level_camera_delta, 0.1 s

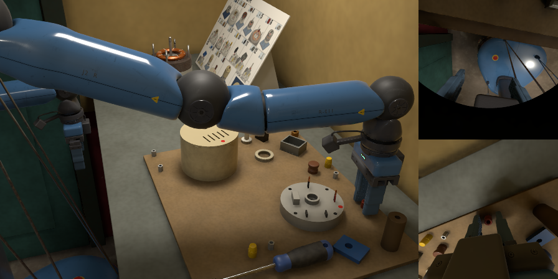R 304 533 651, 0 100 0, 11 0 -99, 32. L -393 687 1060, 0 100 0, 27 0 -96, 94. Base. Camera 1406, 0 51 86, 100 1 0

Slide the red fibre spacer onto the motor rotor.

R500500500500500500478 L500500500 B500500500
